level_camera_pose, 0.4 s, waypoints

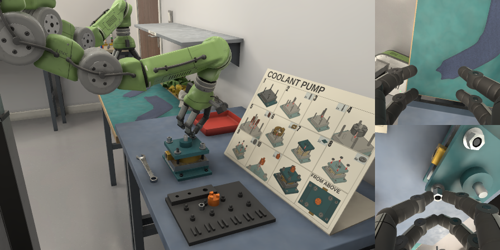R 1 383 911, -29 93 21, -64 -2 -77, 8, tips 19 -11 146, 18 13 146, -18 6 145, -18 -5 145. L -280 311 1434, 0 100 0, 86 0 51, 55, tips 19 35 146, 18 -36 146, -18 -35 147, -18 35 146. Base. Camera 481, 0 38 93, 100 1 0
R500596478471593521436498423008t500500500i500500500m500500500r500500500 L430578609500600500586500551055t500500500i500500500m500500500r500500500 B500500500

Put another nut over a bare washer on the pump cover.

R504596479500593536400498506000t500510495i500482492m500485492r500514492 Li500499500
